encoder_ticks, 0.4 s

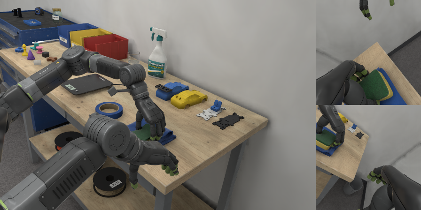R joints 129 34 -85 82 -84 65 -166, 638 -88 103, 11 8 -99, 78 61 14, 80, tips 15 -1 124, 21 94 126, 4 95 126, -13 95 121, -28 96 107. L joints -41 136 70 87 114 -58 -4, 617 176 37, 0 1 -100, -73 68 0, 48, tips 16 -9 125, 21 -72 126, 4 -71 126, -13 -67 122, -28 -67 109. Torso joints 113. Camera 632 -619 595, 1 88 -47, 100 3 8
3510,2437,1077,2985,1090,2791,164,80,15,-1,124,21,94,126,4,95,126,-13,95,121,-28,96,107,1580,3600,2846,3034,3349,1388,2007,48,16,-9,125,21,-72,126,4,-71,126,-13,-67,122,-28,-67,109,113

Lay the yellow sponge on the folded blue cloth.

3510,2436,1077,2984,1090,2792,163,80,15,-1,124,21,94,126,4,95,126,-13,94,121,-28,96,107,1584,3603,2848,3029,3353,1383,2006,33,15,-16,124,21,-70,125,4,-69,125,-13,-66,122,-28,-67,109,113
